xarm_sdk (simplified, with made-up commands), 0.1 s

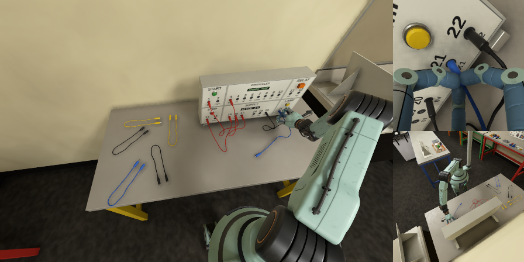R 582 -425 65, 88 0 -47, -47 0 -88, 2, tips 0 -6 129, 9 5 132, -10 6 132. Base. Head -9 54. Camera 39 199 762, 58 -9 -81, -15 -99 0
arm.set_servo_cartesian([582.0, -424.7, 64.6, -118.1, 0.1, -90.3])
arm.set_gripper_position(14)
arm.move_thumb(0.0, -5.9, 129.4)
arm.move_index(9.0, 5.2, 132.0)
arm.move_middle(-9.6, 5.9, 132.0)
base.move(0.0, 0.0, 0.0)
head.move(-8.7, 54.4)

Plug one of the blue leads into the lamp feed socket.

arm.set_servo_cartesian([583.0, -424.9, 64.6, -118.0, 0.1, -90.1])
arm.set_gripper_position(0)
arm.move_thumb(0.0, -12.9, 130.4)
arm.move_index(9.0, 5.2, 129.0)
arm.move_middle(-8.6, 4.9, 129.0)
base.move(0.1, 0.0, 0.0)
head.move(-8.5, 54.3)
